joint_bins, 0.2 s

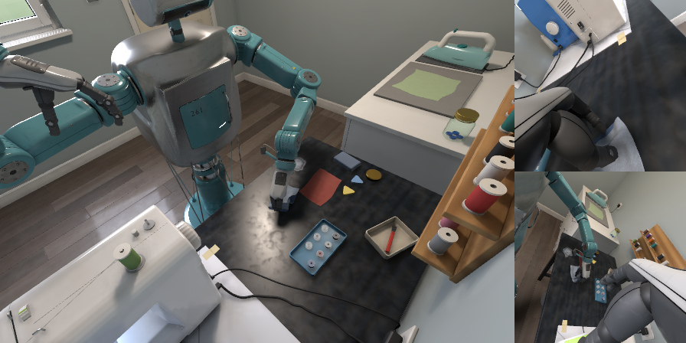R joints 86 75 -10 109 127 -115 -6, 309 -360 452, 0 0 -100, 50 87 0, 96, tips 15 -12 123, 21 106 124, 4 106 125. L joints 74 20 -88 89 59 -48 12, 501 -25 15, -2 3 -100, -48 88 3, 12, tips 15 -27 124, 15 -65 125, 6 -43 74. Torso joints 242. Camera 841 -398 693, -53 46 -71, 72 69 -9

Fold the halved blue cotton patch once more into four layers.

128 128 128 128 128 128 128 255 128 128 128 128 128 128 128 128 128 128 128 128 128 128 128 128 16 128 125 128 129 132 128 128 128 128 128
